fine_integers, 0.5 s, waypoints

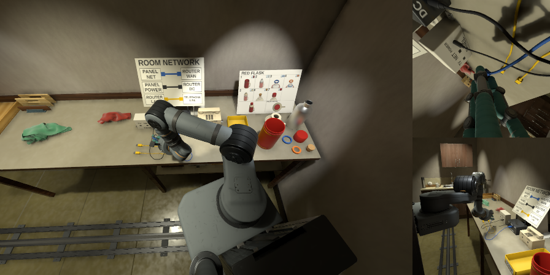R 606 224 89, 78 39 -50, -44 -23 -87, 18. Base. Camera 5 142 897, 50 -21 -84, -39 -92 0
60633,22422,8937,-18417,11347,-6612,1812,0,0,0

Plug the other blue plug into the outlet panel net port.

66008,26710,8021,-14825,17055,-9996,24,5,16,-1
